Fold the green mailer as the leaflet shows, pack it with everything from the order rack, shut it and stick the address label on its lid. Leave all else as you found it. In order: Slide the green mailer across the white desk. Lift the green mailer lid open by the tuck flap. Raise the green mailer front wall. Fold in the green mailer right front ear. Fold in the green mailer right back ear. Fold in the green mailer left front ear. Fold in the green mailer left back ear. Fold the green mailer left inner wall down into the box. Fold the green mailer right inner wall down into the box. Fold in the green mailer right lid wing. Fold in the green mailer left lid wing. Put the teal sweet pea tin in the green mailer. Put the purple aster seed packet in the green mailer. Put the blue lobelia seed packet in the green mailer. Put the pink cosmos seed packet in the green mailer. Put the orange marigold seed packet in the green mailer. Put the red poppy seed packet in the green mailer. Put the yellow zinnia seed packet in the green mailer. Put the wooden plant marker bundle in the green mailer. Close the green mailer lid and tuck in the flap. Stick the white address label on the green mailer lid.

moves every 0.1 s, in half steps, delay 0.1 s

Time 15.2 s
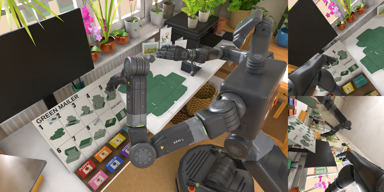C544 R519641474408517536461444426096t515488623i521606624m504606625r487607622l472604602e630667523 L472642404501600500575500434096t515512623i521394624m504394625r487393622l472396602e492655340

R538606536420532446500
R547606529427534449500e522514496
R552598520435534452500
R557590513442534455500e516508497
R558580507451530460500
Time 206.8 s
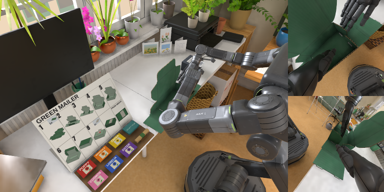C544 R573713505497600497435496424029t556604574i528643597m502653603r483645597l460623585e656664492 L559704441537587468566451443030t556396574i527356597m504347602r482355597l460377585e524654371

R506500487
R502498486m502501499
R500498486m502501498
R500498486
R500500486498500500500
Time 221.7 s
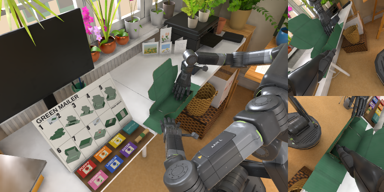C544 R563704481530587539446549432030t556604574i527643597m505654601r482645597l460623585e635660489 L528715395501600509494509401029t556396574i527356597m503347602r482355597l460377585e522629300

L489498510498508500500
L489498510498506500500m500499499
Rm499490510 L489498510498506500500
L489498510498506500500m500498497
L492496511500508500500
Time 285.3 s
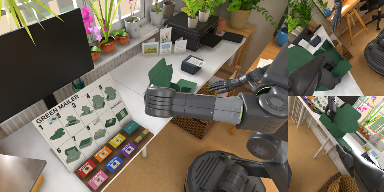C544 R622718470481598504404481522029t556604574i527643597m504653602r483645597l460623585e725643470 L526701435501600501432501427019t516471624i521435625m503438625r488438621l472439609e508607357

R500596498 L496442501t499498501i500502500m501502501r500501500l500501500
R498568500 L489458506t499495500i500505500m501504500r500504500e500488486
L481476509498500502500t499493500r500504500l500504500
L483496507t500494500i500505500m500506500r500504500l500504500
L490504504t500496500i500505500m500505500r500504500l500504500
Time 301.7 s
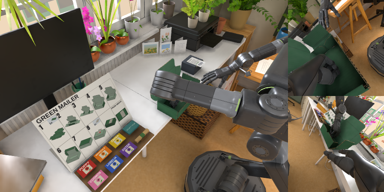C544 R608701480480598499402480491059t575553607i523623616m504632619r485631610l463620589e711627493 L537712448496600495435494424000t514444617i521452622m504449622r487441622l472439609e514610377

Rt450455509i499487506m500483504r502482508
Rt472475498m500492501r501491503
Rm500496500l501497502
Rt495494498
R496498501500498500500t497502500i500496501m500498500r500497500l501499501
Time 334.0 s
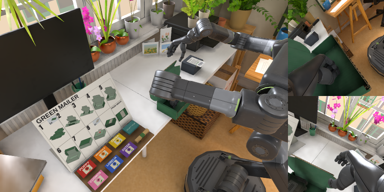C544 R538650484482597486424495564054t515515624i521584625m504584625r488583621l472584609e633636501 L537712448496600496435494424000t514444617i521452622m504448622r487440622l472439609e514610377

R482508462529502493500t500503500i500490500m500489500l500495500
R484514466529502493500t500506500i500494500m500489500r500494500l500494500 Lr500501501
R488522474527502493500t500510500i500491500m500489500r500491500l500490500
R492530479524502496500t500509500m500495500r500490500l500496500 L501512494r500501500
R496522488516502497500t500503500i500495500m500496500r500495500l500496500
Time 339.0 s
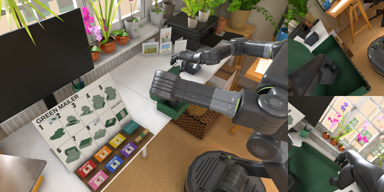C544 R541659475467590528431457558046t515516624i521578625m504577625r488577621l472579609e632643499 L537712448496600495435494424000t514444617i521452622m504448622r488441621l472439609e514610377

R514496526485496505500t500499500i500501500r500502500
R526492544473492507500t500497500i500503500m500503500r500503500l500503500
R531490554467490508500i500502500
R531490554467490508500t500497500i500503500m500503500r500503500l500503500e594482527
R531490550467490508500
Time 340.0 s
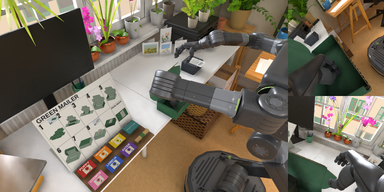C544 R549658494457588480426479564056t515511624i521582625m504582625r488583621l472585609e663638506 L537712448496600495435494424000t514444617i521452622m504448622r488441621l472439609e514610377

R472518537465496508500
R472520539465496508500t500503500r500499500l500499500
R474522537467496508500t500501500r500499500
R474522537467498508500t500502500i500499500m500499500r500499500l500499500
R474520537467498508500t500501500r500499500
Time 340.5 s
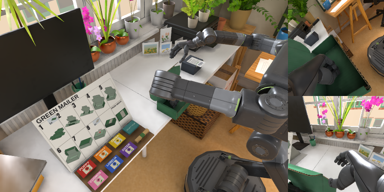C544 R542662502453576455425493566053t515513624i521581626m504581625r488582621l472584609e662640505 L537712448496600495435494424000t514444617i521452622m504448622r488441621l472439609e514609377

R477526532467498508500t500502500i500499500r500499500
R483538521467498508500t500499500
R489552508467500509500t500499500i500499500m500499500r500499500l500499500e489534486
R492560501467502509500t500499500
R494562499467502509500t500503500i500499500r500499500
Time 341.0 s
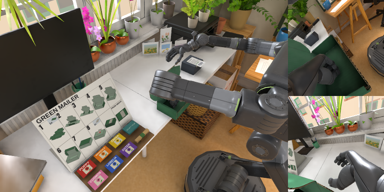C544 R538672506449558436424506565051t515513624i521580626m504580625r488581622l472582609e658647502 L537712448496600495435494424000t514444617i521452622m504448622r488441621l472439609e514609377

R491564497465500510500t500501500
R497552492471500509500 Lr500499501
R510526484
R523498478
R531488477
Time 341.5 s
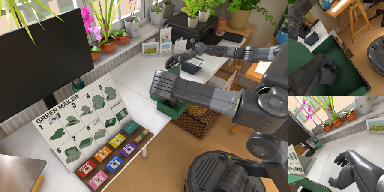C544 R539681504446542427424514564050t515515624i521580626m504580625r488580622l472582609e658656498 L537712448496600495435494424000t514444617i521452622m504448622r488441622l472439609e514609377

R530488475
R530492475
R530494473t500499500
R528496473
R526498471t500496500i500501500m500501500r500501500l500501500e531488505
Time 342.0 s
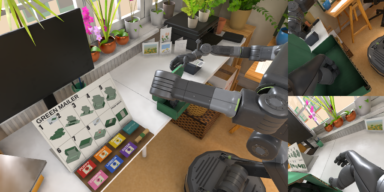C544 R546679499446542427424514564049t515516624i521580626m504580625r488580622l472582609e666655498 L537712448496600495435494424000t514444617i521452622m504448622r488441622l472439609e514609377

R519500470
R511498470498498500500t501494500i500502500m500502500r500502500l501502500 Lr500498500
R501498471498494500500t501493500
R493500473498490500500t501492500i500502500m500502500r500502500l500502500
R488500474500490500500t502492500l500501500
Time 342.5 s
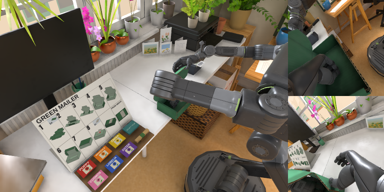C544 R549679493448541426423514562052t514514624i521581626m504582625r488582622l473584609e671653499 L537712448496600495435494424000t514444617i521452622m504448622r488440621l472439609e514609377

R483500472498490500500t502491500 Lr499499501
R482496475498488500500
R480496475498488500500t501500501i500499500m500499500r500498500l500498500
R478494477500490500500t501507500i500497500m500498500
R482496479500492500500t501515498i500493499m500496499l500498500 Lr500499501
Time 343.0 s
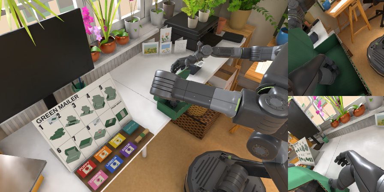C544 R545679488455540420417514554051t515516624i521581626m504582625r488582622l473584609e665656498 L537712448496600495435494425000t514445617i521452622m504448622r487441621l472439609e514609377

Rt500497500i500499500m500498500 L495510497
R495498497 Lr500500501
Rt500488501
Rt500491500
R500498500i500499500r500499500l500499500
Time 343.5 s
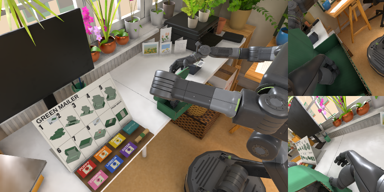C544 R544678487457540419416514552048t515516624i521580626m504580625r488581622l473583609e663656498 L537712448496600495435494425000t514445617i521452622m504448622r487441622l472439609e514609377

R498498514500508500500
R497498533500518500500t500497500r500498500l500499500 L497510496
R500498547502522500500m500499500r500499500
R503498552502520500500
R511498555t500502500
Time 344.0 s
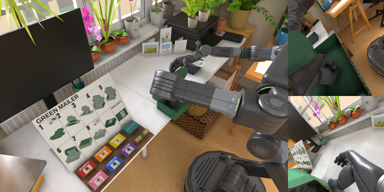C544 R544678495448541425423514562052t515512624i521579626m504579625r488579622l472582609e665655498 L537712448496600495435494425000t514445617i521452622m504448622r487441622l472439609e514609377

R519498556500506500500t500503500 L497512496
R532498549
R543498540500502500500
R552498520502510498500
R553496499502520498500e575464510
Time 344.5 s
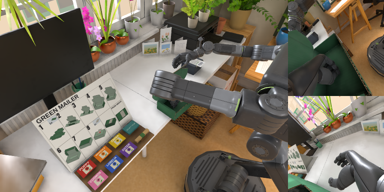C544 R552678506444541428426514566049t515515624i521579626m504579625r488580622l472582609e671653499 L537712448496600495435494425000t514445617i521452622m504448622r487441622l472439609e514609377

R549496480503526495500
R544494472504528497500e568454507
R529490467502524500500
R501494457500514500500i500499500m500499500r500499500l500499500
R473494450t500501500
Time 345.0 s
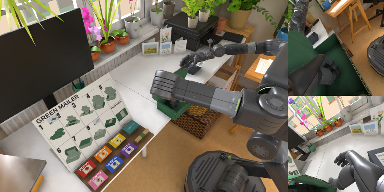C544 R560677500432544441440513579049t515515624i521579626m504579625r488579622l472581609e685646499 L537712448496600495435494424000t514445617i521452622m504448622r487441622l472439609e514610377

R456496444500502500500t500506500i500497500m500498500l500499500
R459498450t501500501i500499500m500499500
R472500464 L503510493498500498500r500498501
hold
Lr500497501
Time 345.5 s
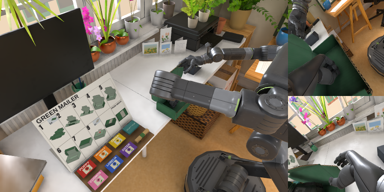C544 R553677491432543441441514579046t515516625i521577626m504577625r488579622l472581609e679654497 L536712448496600495435494424000t514445617i521452622m504448622r487442622l472439609e514609377

L503512493
Rt500502500i500499500m500499500r500499500l500498500
R492500501502500500500t500506500i500495500m500495500r500495500l500494500
R484500503504498501500t500507500i500494500m500494500r500494500l500493500 Lr500497501
R482500501505498503500t500510500i500489500m500490500r500490500l500490500
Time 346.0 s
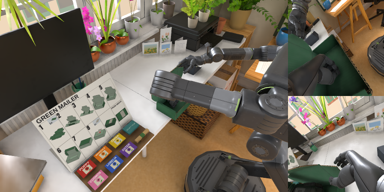C544 R552677492432544442441513579038t515520625i521573626m504573625r488575622l472575609e678654497 L536712448496600495435494424000t514445617i521452622m504448622r488442621l472439609e514609377

Rt500509499i500491500m500491500r500491500l500492500 Lr500496501
Rt501511497i500494498m500497499r500493500l500494500
Rt500502500i500497500m500498500r500498500l500498500
Rt500502500i500497500m500496500r500496500l500497500
hold
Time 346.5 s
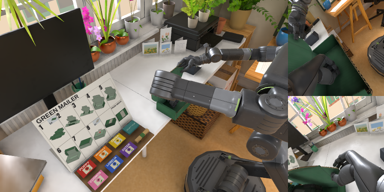C544 R550677492431544442440511579019t515530624i521563625m504565625r488565622l472566609e677655497 L536712448496600495435494424000t514445617i521452622m504448622r488441621l472439609e514609377

Rt500506498i500497499m500499499 Lr499497501
Rt500499500i500500501m499500500
Rt500502500i500499500m500499500r500497500l500497500
Rt501514496i500493498m500495499r500495500l500495500
Rt503526490i499486494m500492497r500501500l501500500
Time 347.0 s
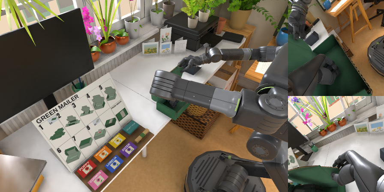C544 R551677492431544442440511579014t515532624i521561625m504562625r488561622l472563609e677655497 L536712448496600495435494424000t514445617i521452622m504448622r487441621l472439609e514609377

Rt502522491i499488496r500497500l500497500
Rt502514494
Rt503518491i500488495m501496498l500497500
Rr500495498
Rt503521490i500486494m500493498r500495498l500497500
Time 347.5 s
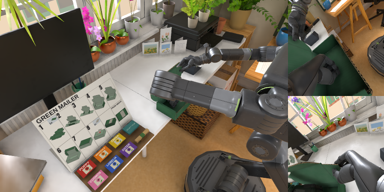C544 R550677492431544442440511579000t516543621i521555624m504557623r488558622l472559609e677655497 L536712448496600495435494424000t514445617i521452622m504448622r487441621l472439609e514609377

R500498498500506498500m500493498 Lr500498502
R500498498499514496500l500497500
R499498496499520494500t502522489i498485494m501493498l501498500
R499498496499520494500
R499498496499520494500
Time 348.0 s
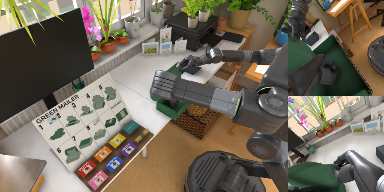C544 R550677492428545448448513584000t516543621i522554624m505556624r487557622l472555609e677659494 L537712448496600496435494424000t514445617i521452622m504448622r487441622l472439609e514609377

R501498496499522494500 Lr500497501
R501498494499522494500e491526481
R503498493499522492500
R501498494499520492500
R503498493499520492500
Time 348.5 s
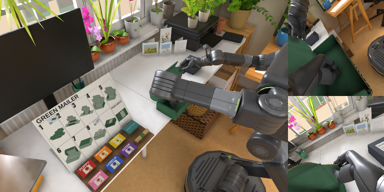C544 R551677491422549461463516592000t516543621i522554624m505556624r487558622l473555609e675665489 L537712448496600496435494424000t514445617i521452622m504448622r488441622l472439609e514609377

R501498494499522494500
R501496492499522494500
R500496490501526492500
R502496486502532489500
R501494482502540489500
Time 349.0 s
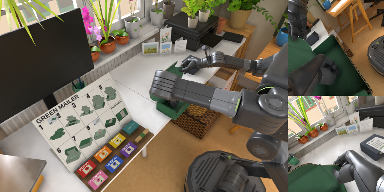C544 R551677490419554478485517597000t516543621i522554624m505556625r487559622l473555609e668673483 L537712448496600495435494424000t514445617i521452622m504448622r488441622l472439609e514609377

R501494480502542489500t503523489m500492496r501494497
R497494480502540489500
R495494481504538489500e428520467
R492494479504536489500
R492494477505534491500
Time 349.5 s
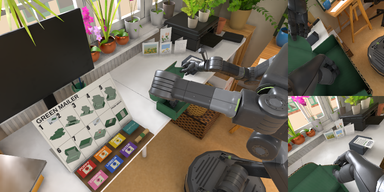C544 R552676487421561507519514597000t516543621i522554624m505556625r487559622l473555609e653680474 L537712448496600495435494424000t514445617i521452622m504448622r488441622l472439609e514609377

R490496477505530493500
R490496477505528495500
R490496479505524495500
R489498480503520495500t504522489i497485493r501496498
R487498482504516497500
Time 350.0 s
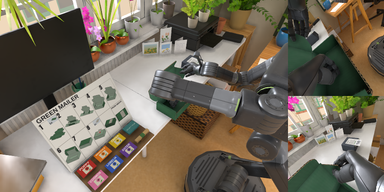C544 R551675484427563525539509592000t516543621i522554624m505556625r487558621l473555609e642681468 L536712448496600495435494424000t514445617i521452622m504448622r488441622l472439609e514609377

R487500482502512498500
R489502486502508498500m500492496r500498500
hold
R493502495
hold
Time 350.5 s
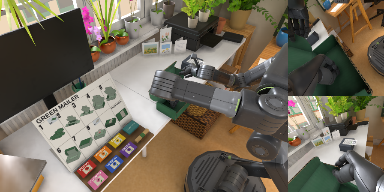C544 R550675482430564533547507588000t515543622i517555624m504556624r488556621l473555609e636681464 L536712448496600495435494424000t514445617i521452622m504448622r488441622l472439609e514609377

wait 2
R488504490500496500500
R481504485500494500500e492496499
R479504483 Lr499497501
R482506487i503483493m500493497r500497499
R486506490
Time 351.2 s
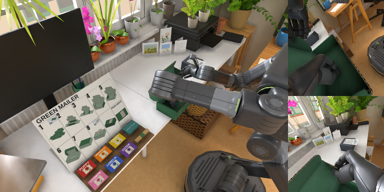C544 R548675481430563532546506589000t516542622i517555624m504555624r488555621l473555609e634681463 L536712448496600495435494424000t514445617i521452622m504448622r487441622l472439609e514609377

Rt502518492i501487495m500495498r500499500 L505512495r500497501
R502500502498490500500t499507498i496495498m500499500r500501500
R511500508496482503500t497500500i495500500m500501500r500502500
R519502515497474505500t498500500i497501500m500501500r500502500l500501500
R519502519497470507500t499501499i498500500m500499500r500501500l500501500
